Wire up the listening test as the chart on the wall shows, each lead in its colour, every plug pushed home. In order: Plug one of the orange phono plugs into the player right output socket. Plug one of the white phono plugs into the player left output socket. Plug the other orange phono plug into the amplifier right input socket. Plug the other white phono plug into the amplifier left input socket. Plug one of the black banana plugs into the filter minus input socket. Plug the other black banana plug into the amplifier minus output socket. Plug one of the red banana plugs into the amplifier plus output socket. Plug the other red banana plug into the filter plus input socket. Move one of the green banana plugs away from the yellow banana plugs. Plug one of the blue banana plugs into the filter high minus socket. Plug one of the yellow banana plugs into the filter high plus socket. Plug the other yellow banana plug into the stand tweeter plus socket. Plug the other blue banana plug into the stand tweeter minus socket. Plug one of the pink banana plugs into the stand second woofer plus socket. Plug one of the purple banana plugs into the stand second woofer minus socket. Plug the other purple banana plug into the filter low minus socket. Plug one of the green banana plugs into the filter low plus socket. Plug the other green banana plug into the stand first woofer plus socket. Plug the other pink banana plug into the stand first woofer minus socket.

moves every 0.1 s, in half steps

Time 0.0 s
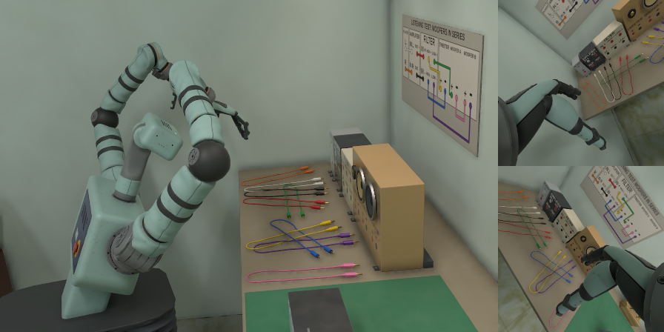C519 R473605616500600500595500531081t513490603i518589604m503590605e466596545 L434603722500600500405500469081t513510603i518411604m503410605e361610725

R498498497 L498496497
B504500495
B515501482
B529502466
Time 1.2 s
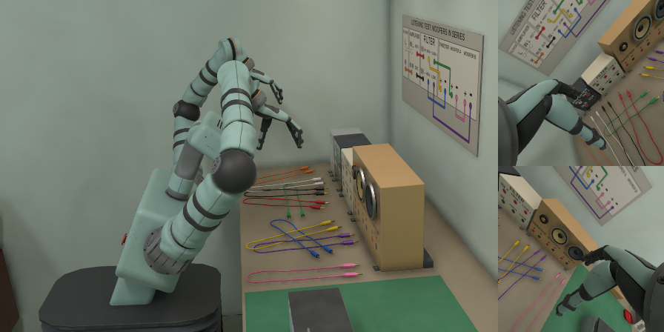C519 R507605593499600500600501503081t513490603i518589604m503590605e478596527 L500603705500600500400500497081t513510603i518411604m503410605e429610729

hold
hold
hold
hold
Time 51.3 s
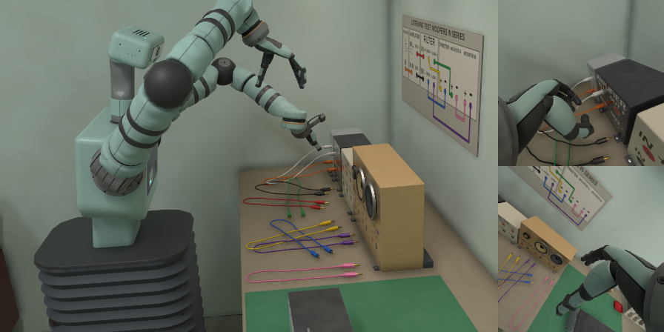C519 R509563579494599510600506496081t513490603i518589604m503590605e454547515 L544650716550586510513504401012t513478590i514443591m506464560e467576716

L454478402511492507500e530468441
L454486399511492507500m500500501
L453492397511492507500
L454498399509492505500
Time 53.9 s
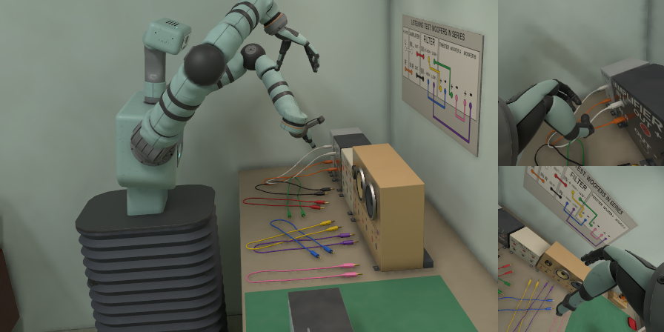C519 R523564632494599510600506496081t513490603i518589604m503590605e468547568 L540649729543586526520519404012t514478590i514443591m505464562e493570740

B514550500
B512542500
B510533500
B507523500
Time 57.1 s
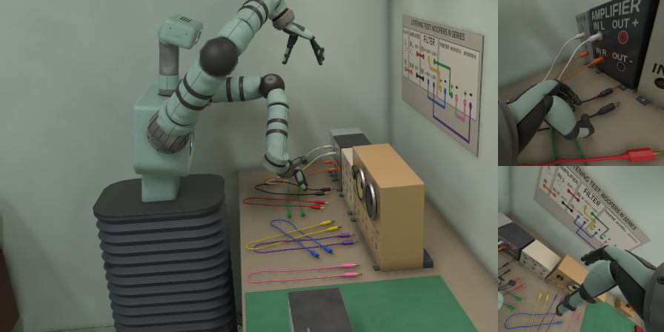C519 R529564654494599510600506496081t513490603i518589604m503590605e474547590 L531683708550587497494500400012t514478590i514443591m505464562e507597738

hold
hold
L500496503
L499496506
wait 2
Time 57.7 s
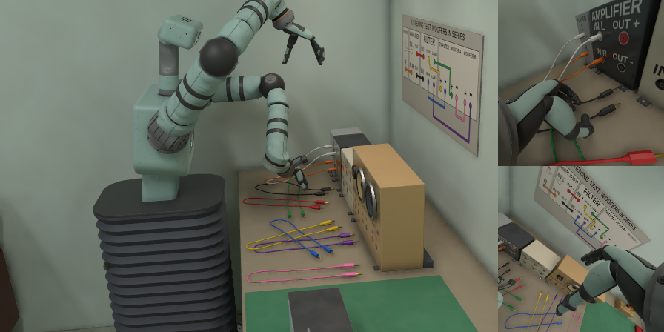C519 R529564654494599510600506496081t513490603i518589604m503590605e474547590 L532682709550587497494500400012t514478590i514443591m505464562e507597739

hold
L509502498
L520508497
L530512499500502500500
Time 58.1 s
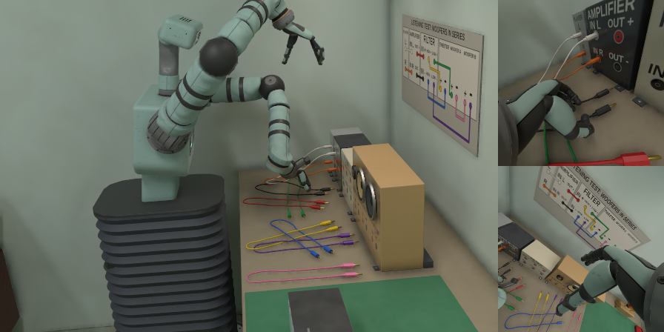C519 R529564654494599510600506496081t513490603i518589604m503590605e474547590 L535684708550587497494501400012t514478590i514443591m505464562e507598738

L536518500
L527522499499502498500
L517522499
L508516501e498512491
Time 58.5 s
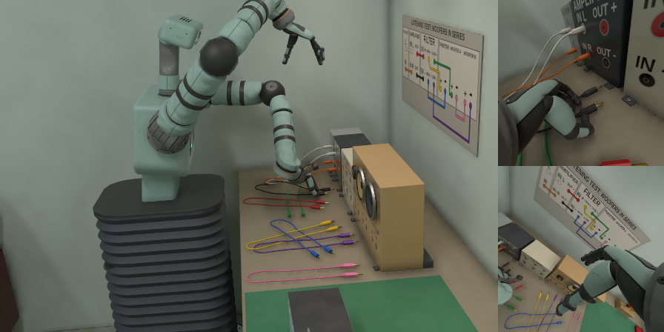C519 R529564654494599510600506496081t513490603i518589604m503590605e474547590 L541689708550586497493500400012t514478590i514443591m505464562e507603738

L501510502e499504488
L498504501e498500491
Le499504498
Li500501501
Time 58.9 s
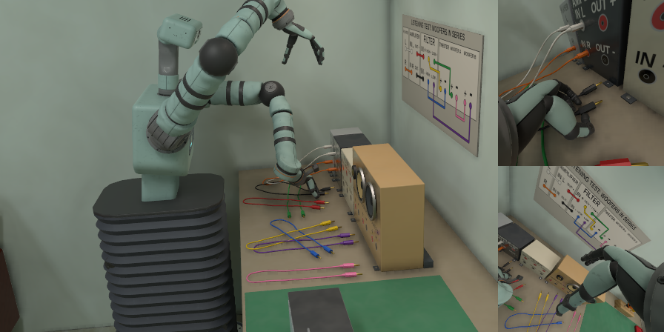C519 R529563654494599510600506496081t513490603i518589604m503590605e474546590 L541690708550586497493500400012t514477590i514443591m505464562e506603736

Lt500500501
Lt500498501i500502501
Lt500495500i500505500
hold
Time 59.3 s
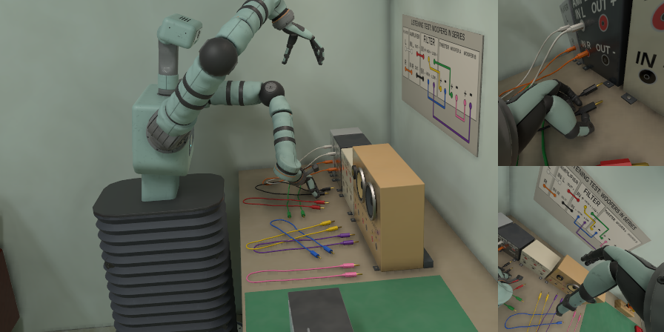C519 R529564654494599510600506496081t513490603i518589604m503590605e474546590 L541690708550586496493500400008t515475590i515446592m505464562e506603736

Li501505500
Li501505500
Li501505500
Lt499498500i500505500
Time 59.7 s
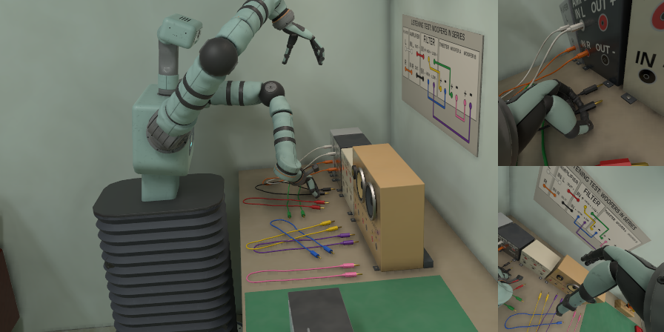C519 R529564654494599510600506496081t513490603i518589604m503590605e474546590 L541690708550586496493500400004t515473590i516451592m505464562e506603736

Lt500500499i500502499
Lt500495497i501505496m500500498
Lt501491495i502509494m500500497
Lt501492496i502508495
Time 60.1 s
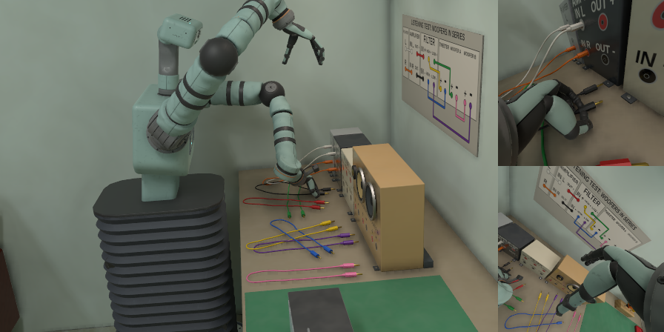C519 R529564654494599510600506496081t513490603i518589604m503590605e474546590 L541691708550586497493500400002t515472589i516453590m505464560e506603736

Lt501494498i501506498m500500497
Lt500496499i500504499m500500497
hold
L498496501i500505498m500500497
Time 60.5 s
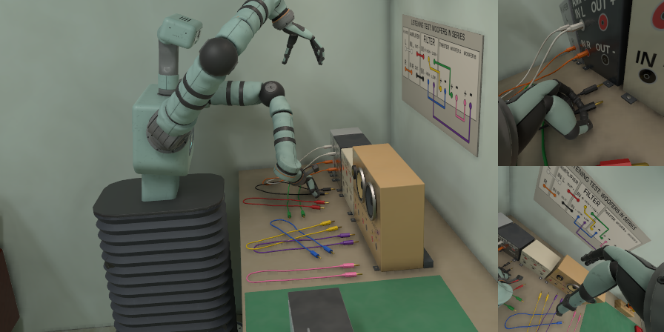C519 R529564654494599510600506496081t513490603i518589604m503590605e474546590 L541690708550586496493500400002t515472590i516452591m505464557e506603736

L498484501
L499470498500498500500
L501452489500496500500m500500498
L507442477500492500500
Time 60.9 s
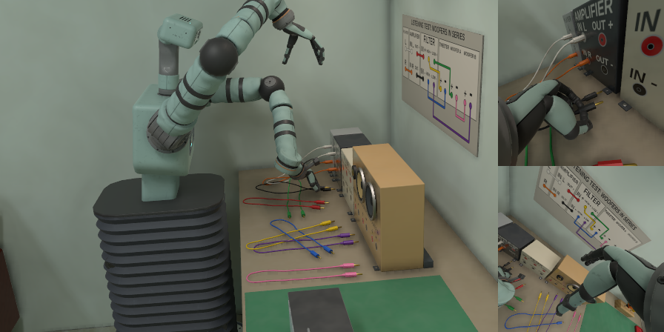C519 R529564654494599510600506496081t513490603i518589604m503590605e474546590 L542683706550586498495500400002t514472590i515452591m505464555e506598736

L520456464500488500500
L531478458500486500500m500499499
L532494473t501495498
L527500492500498500500t501493497i501507496m500499499
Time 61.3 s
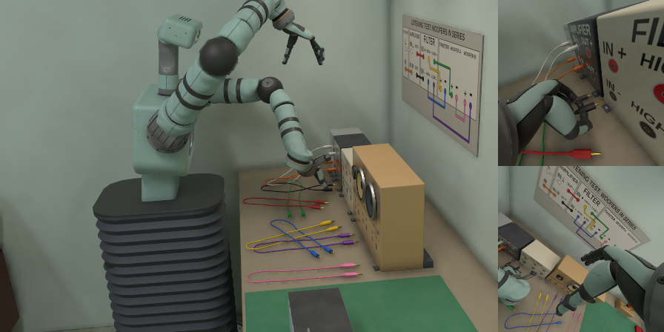C519 R529564654494599510600506496081t513490603i518589604m503590605e474546590 L547679699550587502503500400003t514472590i515452591m505463553e505598728

L514500502t501492497i502508496
Lt501494497i501507496
Lt501496499i501505498
hold
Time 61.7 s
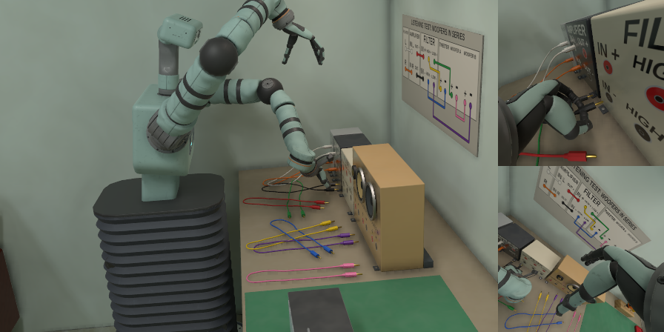C519 R529564654494599510600506496081t513490603i518589604m503590605e474546590 L549679699550587502503500400003t515473590i515453592m505462553e505598728

hold
hold
L498498501
L497498500
hold
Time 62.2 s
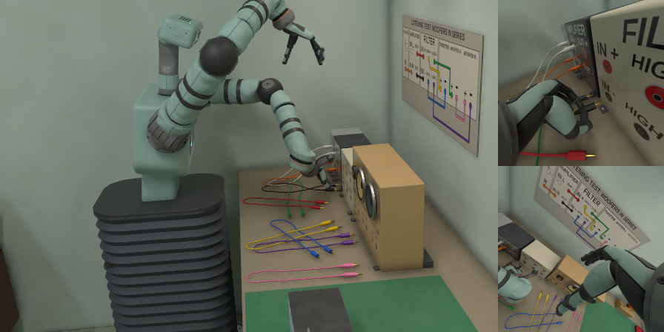C519 R529564654494599510600506496081t513490603i518589604m503590605e474546590 L549680699550587502503500400003t515473590i516453592m505462553e505599728

hold
hold
hold
L505496506
L510496510
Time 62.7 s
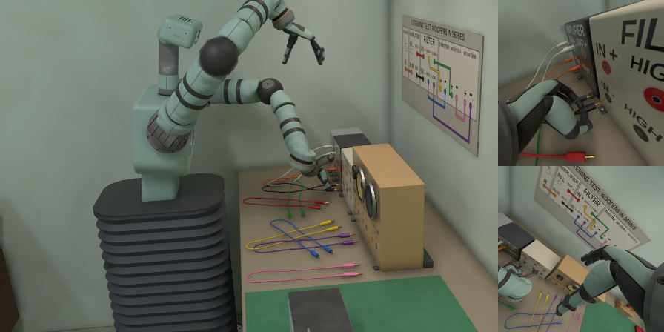C519 R529564654494599510600506496081t513490603i518589604m503590605e474546590 L550680700550587502503500400003t515473590i516453592m505462553e505599728

L511496507
L508496504
L505496503
L504496502
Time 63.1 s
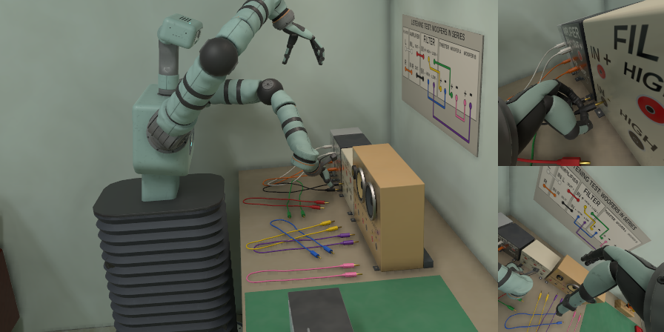C519 R529564654494599510600506496081t513490603i518589604m503590605e474546590 L552679700550587502503500400003t515473590i516453592m505462553e505599728

L506498501
L506498501
L503496500500496497500
L500496500501490494500
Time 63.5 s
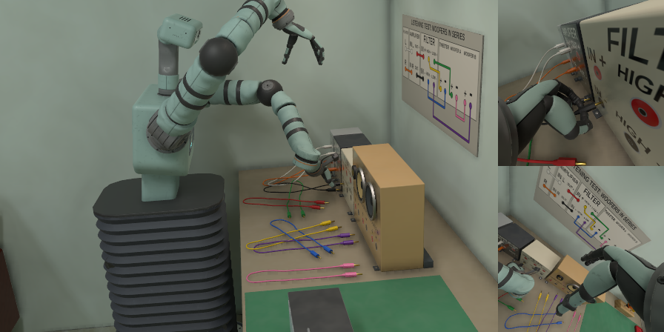C519 R529564654494599510600506496081t513490603i518589604m503590605e474546590 L554679700551586503505501400003t515473590i516453592m505462553e505600727

L499496498499488493500t501494498i501505497
L500498497499490493500t501495498
L502498499
L504496502t501495498
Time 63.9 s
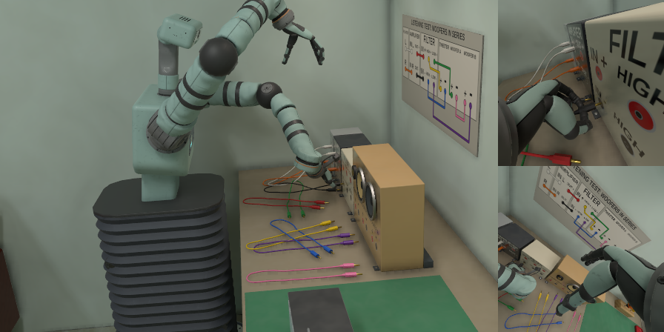C519 R529564654494599510600506496081t513490603i518589604m503590605e474546590 L554679699554584506511500401003t514473590i516453591m505462553e504601725

L507496502t501493497i501506496
L508498501500500500500t501492497i501507496
L506498501t502491496i502509495
Lt502490496
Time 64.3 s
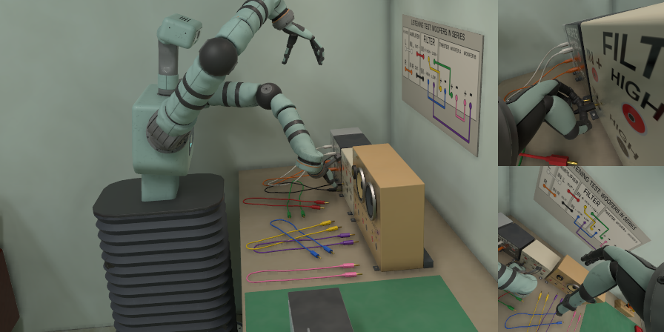C519 R529564654494599510600506496081t513490603i518589604m503590605e474546590 L555679699554584506511500401002t514472590i517452591m505462553e504602724

Lt502489495i501511494
hold
Li498511493
hold
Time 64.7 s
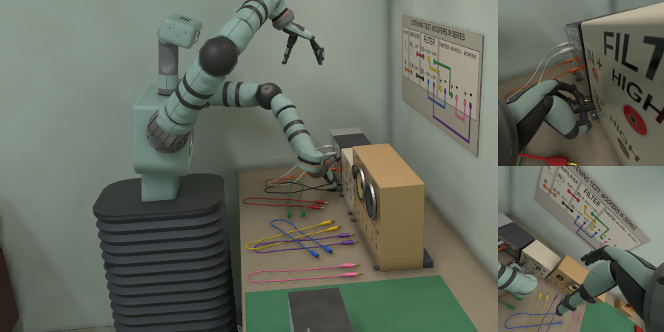C519 R529564654494599510600506496081t513490603i518589604m503590605e474546590 L555679700554584506511500401002t513471590i519452592m505462553e504602724

L500496500
Lt503491496i500510494
Lt503493496i500508495
Lt503491496i500510494
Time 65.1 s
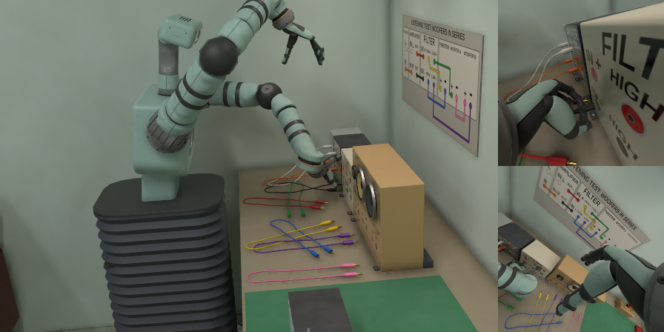C519 R529564654494599510600506496081t513490603i518589604m503590605e474546590 L555679699554584506511500401002t514471590i517452592m505462553e504602724

Lt503492496
Lt503495498i501505497
Lt503496499i501504498
hold
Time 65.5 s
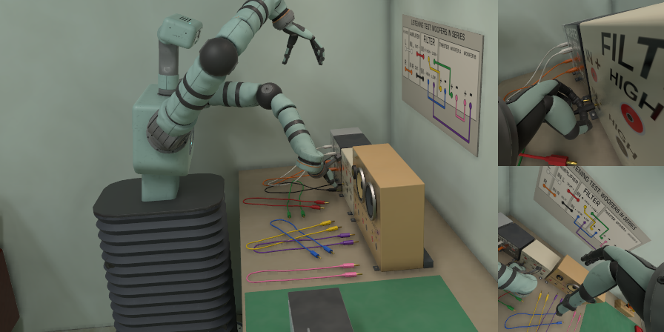C519 R529564654494599510600506496081t513490603i518589604m503590605e474546590 L555679699554584506511500401003t514472590i516452591m505463553e504602724

hold
hold
hold
hold
L498500501499496493500t502494498i501506497
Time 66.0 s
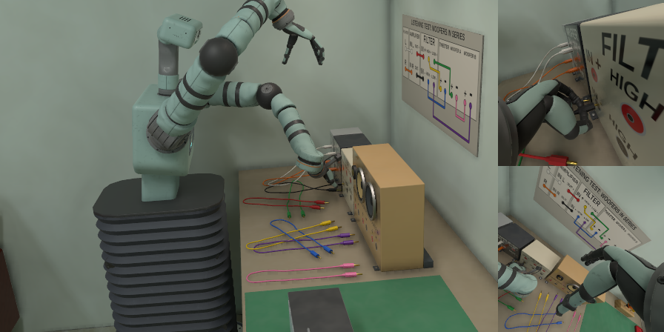C519 R529564654494599510600506496081t513490603i518589604m503590605e474546590 L555679699554584507511500401003t514472590i516452592m505463553e504602724

L500500500499492488500t502491496i501508495
L503500500499494493500
L505500503t503489495i502510494
L508498504t503487494i502512493
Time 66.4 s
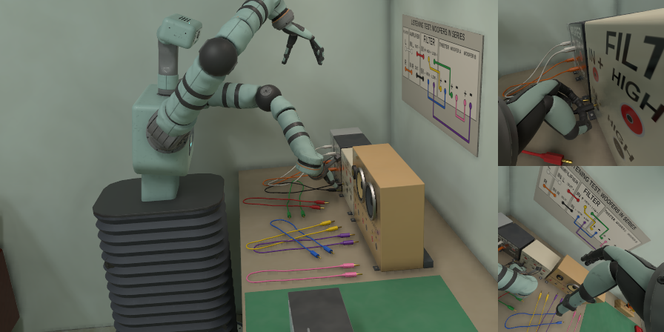C519 R529563654494599510600506496081t513490603i518589604m503590605e474546590 L556680699558581508515499401002t513472589i516453591m505463553e503603723

L511498504t504486493i503514492
L512498506t505484492i503516490
L514498505t505482491i503517489
L515500503t506480489i504519487
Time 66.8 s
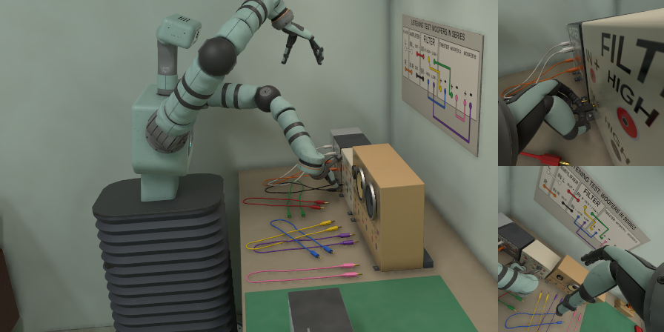C519 R528563654494599510600506496081t513490603i518589604m503590605e474546590 L557680699558581508515499401001t512471589i516453591m505463553e503604723

L517498505
L511498504
Li504518488
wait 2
L504498502t505485492i503515491
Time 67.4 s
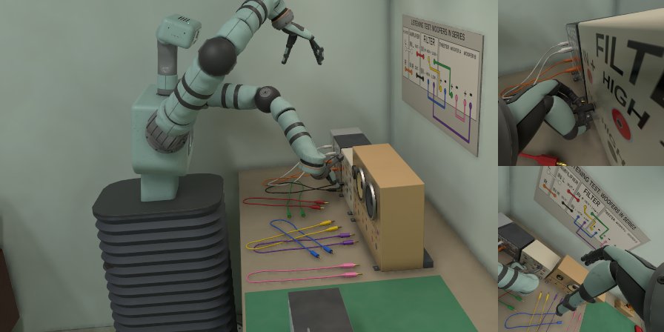C519 R529563654494599510600506496081t513490603i518589604m503590605e474546590 L558680699558581508515499401001t512471589i516453591m505463553e503604722

L498498501t502495498i501506498
L497498502t500501500i499500500
L498496501t500501500i500499500
L496488501t500502500i500498500
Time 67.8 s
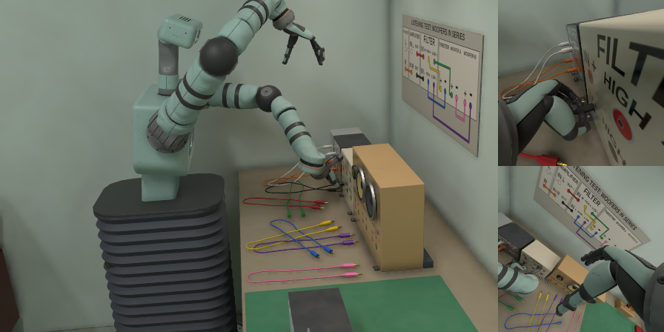C519 R529564654494599510600506496081t513490603i518589604m503590605e474546590 L558679699558581508515499401004t512472589i515451592m505463553e503604723

L488476501t500502500i500498499
L479460506501502502500t500506500i499494499m500500501
L470452516500504503500t501504501i499494500m500501505
L454468536499510506500t502503501m500500505
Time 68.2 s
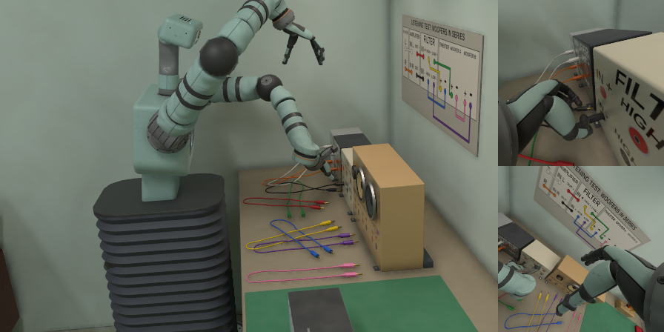C519 R529564654494599510600506496081t513490603i518589604m503590605e474546590 L552672702557582506512499401011t512477590i515445591m505463556e504595726

L444490552499516508500m500500505e512468567
L443510560500516510500m500500505
L448526561500514510500t501500500i500499500
L460534549500512510500m500500503
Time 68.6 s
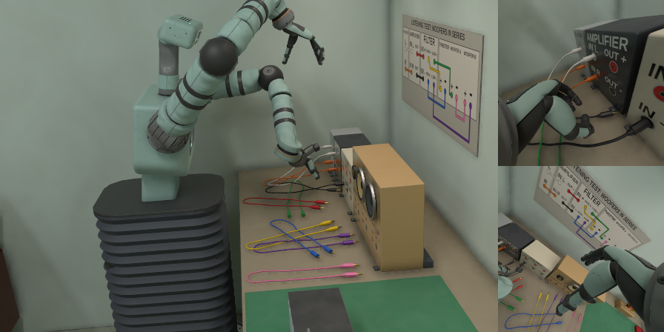C519 R529564654494599510600506496081t513490603i518589604m503590605e474547590 L541675714552585499499499400012t514478590i514444591m505463561e506590741

L470538536501510507500
L482532522m500500501
L492522509501502502500
L497512502
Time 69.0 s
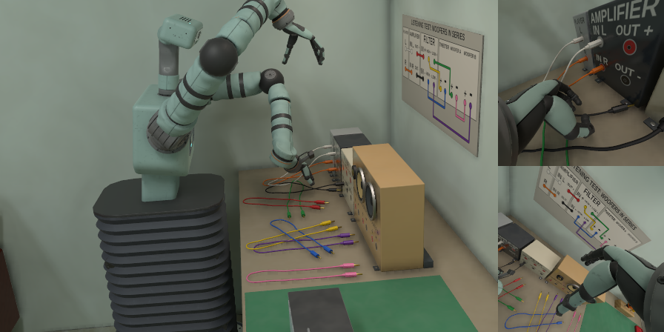C519 R529564654494599510600506496081t513490603i518589604m503590605e474547590 L538682717550587498496500400012t514478590i514443591m505463562e507593744

hold
hold
hold
L507498499500504500500
L519502498500508500500
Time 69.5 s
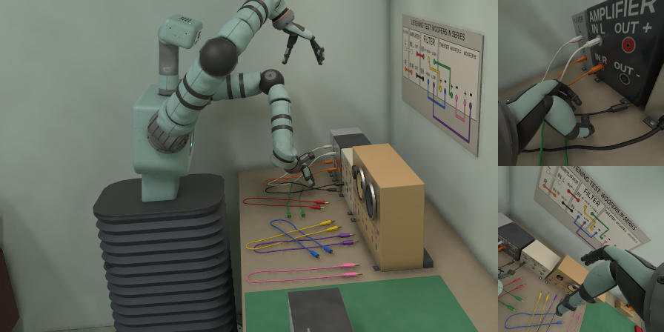C519 R529564654494599510600506496081t513490603i518589604m503590605e474547590 L539683717550587497494500400012t514478590i514443591m505463562e507594744

L530506497500512500500
L539508495500518500500
L541512494499520498500
L539514495499518498500
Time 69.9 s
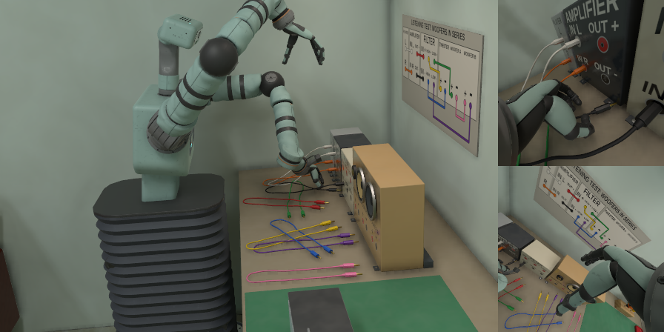C519 R529564654494599510600506496081t513490603i518589604m503590605e474547590 L546685716549587492484500401012t514478590i514443591m505463562e507596744

L530516497499514498500
L520518500499510498500
L510514500
L503510500
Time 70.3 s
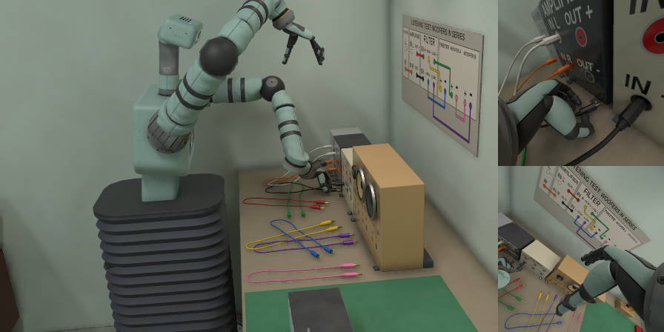C519 R529564654494599510600506496081t513490603i518589604m503590605e474547590 L552690715549586488475500403012t514478590i514443591m505463562e507600745

hold
hold
L498498501t500498500i500502500
Lt500495500i500505500
hold
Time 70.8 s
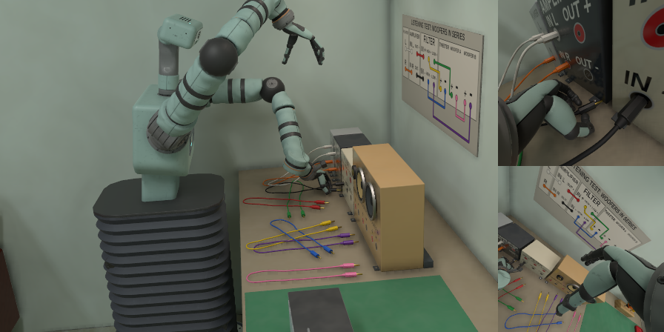C519 R529564654494599510600506496081t513490603i518589604m503590605e474547590 L553690715549586487475500403010t514476590i515445591m505463562e507601744

Li500505500
Li500505500
hold
Lt500498500i501505500
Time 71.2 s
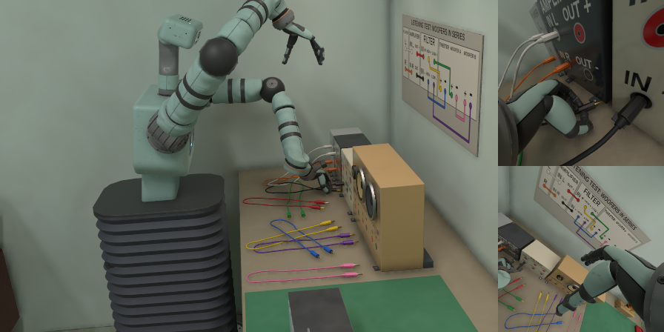C519 R529564654494599510600506496081t513490603i518589604m503590605e474547590 L553690715549586487475500403004t515473590i515450592m505463562e507601744

Lt500500499i500502499
Lt500495497i501506496m500500498
Lt501491495i502509494m500500497
Lt501493497i501506497
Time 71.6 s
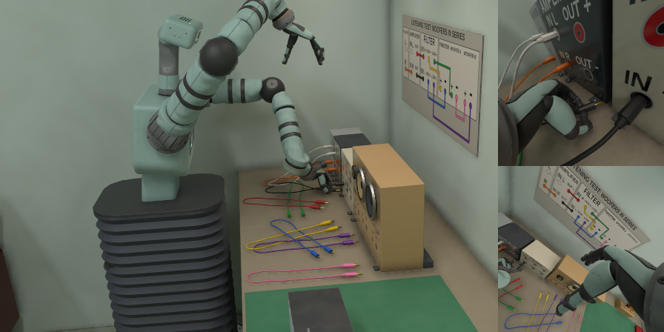C519 R529564654494599510600506496081t513490603i518589604m503590605e474547590 L553691715549586487475500403002t514472589i516452590m505463561e507601744

Lt501495499i501504499m500500497
Li500504499
Lm500500497
L498496501
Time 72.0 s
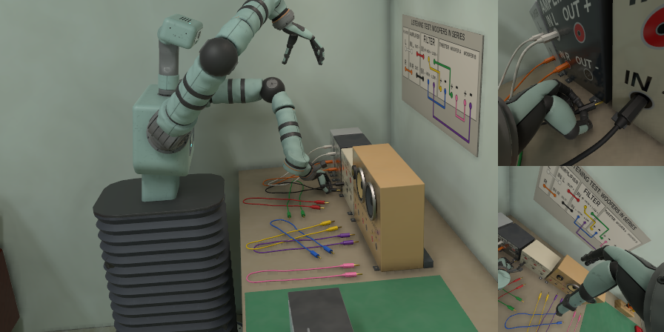C519 R529564654494599510600506496081t513490603i518589604m503590605e474547590 L553690715549586487475500403002t515472590i515452591m505463558e507601744

L498486501
L497472502m500500498
L488458504500492500500
L482452506500484500500
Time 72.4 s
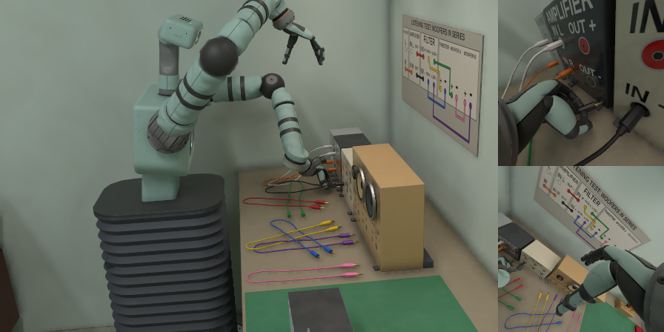C519 R529564654494599510600506496081t513490603i518589604m503590605e474547590 L552685715549586488477500403002t515472590i515452591m505463555e507597745

L476460511501478502500t501495498m500500498
L474474513501472502500t501494497i501507497m500499498
L480486510500474500500t501492497i502508496
L490492510500478500500t501491496i502509495
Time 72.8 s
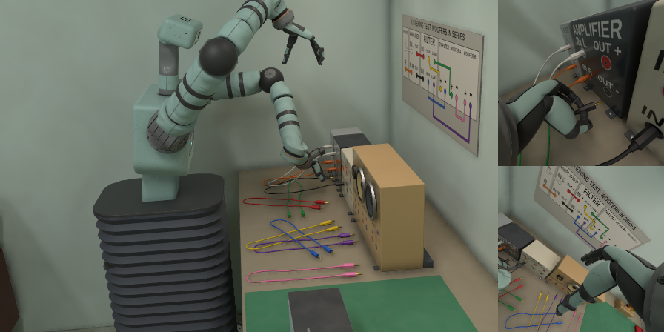C519 R529564654494599510600506496081t513490603i518589604m503590605e474547590 L547680717550587496493500400002t515472590i515452591m505463553e507593744

L502496509500484500500t501495498i501505498
L512498506500492500500i500504498
hold
hold
